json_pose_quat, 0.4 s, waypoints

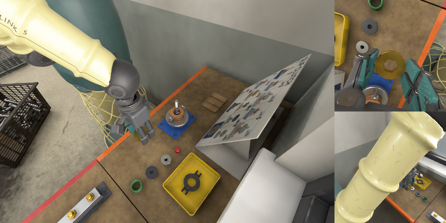R 599 -155 136, 0 0 -100, -100 -3 0, 56. Base. Camera 874 -261 588, -47 40 -79, 71 70 -7
{"arm": {"position": [0.599, -0.155, 0.136], "rotation": [0.002, 0.718, -0.696, 0.001], "gripper": 0.056}, "base": [0.000, 0.000, 0.000]}

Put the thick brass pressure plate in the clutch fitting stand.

{"arm": {"position": [0.601, -0.004, 0.185], "rotation": [0.000, 0.718, -0.696, -0.001], "gripper": 0.048}}
